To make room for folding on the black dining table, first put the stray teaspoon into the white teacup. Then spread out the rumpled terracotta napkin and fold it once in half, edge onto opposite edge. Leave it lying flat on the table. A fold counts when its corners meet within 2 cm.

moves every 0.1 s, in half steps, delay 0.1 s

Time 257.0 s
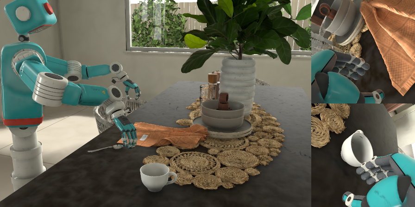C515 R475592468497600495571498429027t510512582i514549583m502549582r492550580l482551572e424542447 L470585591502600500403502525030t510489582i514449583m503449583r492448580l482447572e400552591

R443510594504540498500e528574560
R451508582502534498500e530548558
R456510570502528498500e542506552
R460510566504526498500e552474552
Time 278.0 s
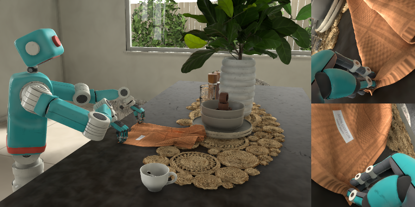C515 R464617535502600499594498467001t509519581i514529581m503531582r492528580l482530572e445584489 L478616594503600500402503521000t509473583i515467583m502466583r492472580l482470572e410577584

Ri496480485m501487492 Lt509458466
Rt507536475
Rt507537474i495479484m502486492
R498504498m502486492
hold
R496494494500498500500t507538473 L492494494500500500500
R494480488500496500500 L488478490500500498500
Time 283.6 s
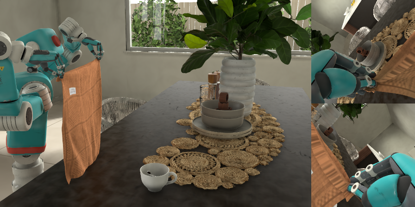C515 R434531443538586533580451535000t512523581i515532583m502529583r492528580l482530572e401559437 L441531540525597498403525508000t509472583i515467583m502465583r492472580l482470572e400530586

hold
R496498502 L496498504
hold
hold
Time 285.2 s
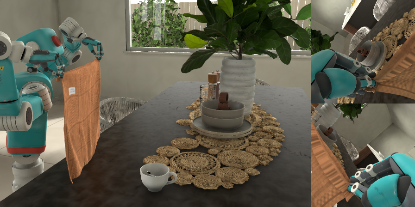C515 R434531443538586533580451535000t512523581i515532583m502529583r492528580l482530572e401559437 L441531541525597498403525508000t509472583i515466583m502465583r492472580l482470572e400530586

hold
hold
hold
hold
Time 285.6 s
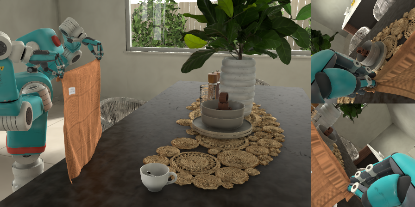C515 R434531443538586533580451535000t512523581i515532583m502529583r492528580l482530572e401559437 L441531541525597498403525508000t509472583i515466583m502465583r492472580l482470572e400530586

hold
hold
hold
hold
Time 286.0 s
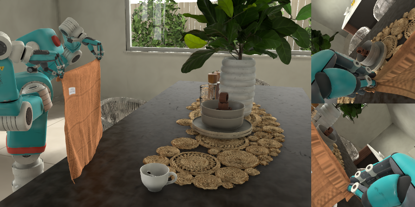C515 R434531443538586533580451535000t512523581i515532583m502529583r492528580l482530572e401559437 L441531541525597498403525508000t509472583i515466583m502465583r492472580l482470572e400530586

hold
hold
hold
hold
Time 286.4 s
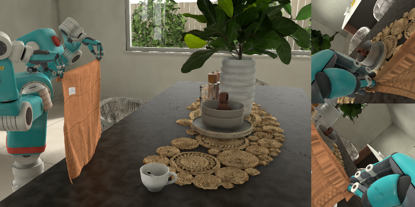C515 R434531443538586533580451535000t512523581i515532583m502529583r492528580l482530572e401559437 L441531541525597498403525508000t509472583i515466583m502465583r492472580l482470572e400530586

hold
hold
R498500500500500502500 L498500502
R510508500498502504500e494506500 L510510500
R526520500496506506500e490508498 L526522500500500498500
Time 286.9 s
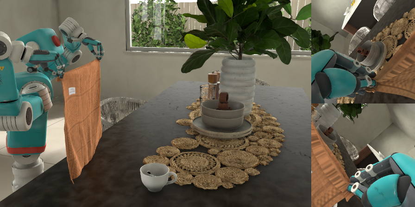C515 R434531443537587533581452535000t512523581i515532583m502529583r492528580l482530572e401559437 L442531541525597498404525508000t509472583i515466583m502465583r492472580l482470572e400530586

R544534498496510510500e484514498 L544534498
R556544496496512512500e480510498 L556544496
R562550496494512512500i494476483e484504498 L562550496
R562550496494514514500 L564552498
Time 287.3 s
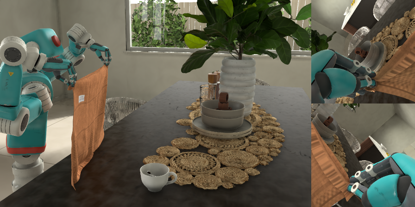C515 R443538443533590528586459531000t512523581i515532583m502529583r492528580l482530572e398561437 L450538540525597498404525508000t509472583i515466583m502465583r492472580l482470572e404534585

R562550496496514514500 L564550498498500498500
R564550498494514514500 L562550498
R564548498494514514500 L562550496
R560546496494512512500 L560550496
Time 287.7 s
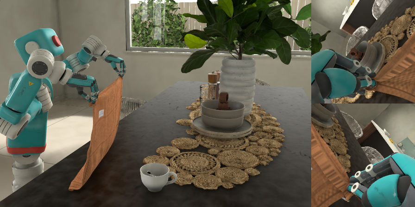C515 R457550442526594522592469523000t512523581i515532583m502529583r492528580l482530572e398561437 L465549539526597498404526508000t509472583i515467583m502465583r492472580l482470572e409541582

R548538496496510510500 L550540498
R534528498496508508500 L534528500e510508478
R516514500 L514514500e506504486
L502502502e504504492
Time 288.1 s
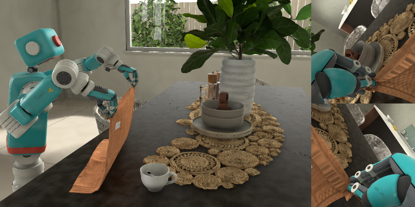C515 R469559441519597517596478517000t512523581i515532583m502529583r492528580l482530572e404560438 L477559538526597498404526508000t509472583i515467583m502465583r492472580l482470572e413546576

Le502502496
hold
hold
hold
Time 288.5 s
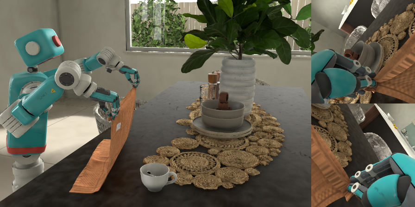C515 R469559441519597516596478517000t512523581i515532583m502529583r492528580l482530572e403560438 L477559538526596498404526508000t509472583i515467583m502465583r492472580l482470572e413546576

Ri494476483
hold
hold
hold
